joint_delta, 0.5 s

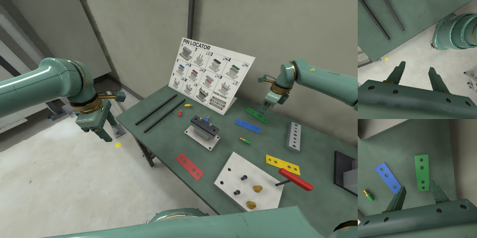R joints 89 61 -91 72 -121 97 -57, 525 -472 62, -2 0 -100, 62 -78 -1, 61. L joints 89 53 -79 121 128 -117 18, 414 214 143, -1 -2 -100, -100 -1 1, 61. Torso joints 319. Base. Camera 150 -8 500, 63 -6 -77, -10 -100 0

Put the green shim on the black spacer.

R483483510453501480551500 L500500500499500500499500 B500500500
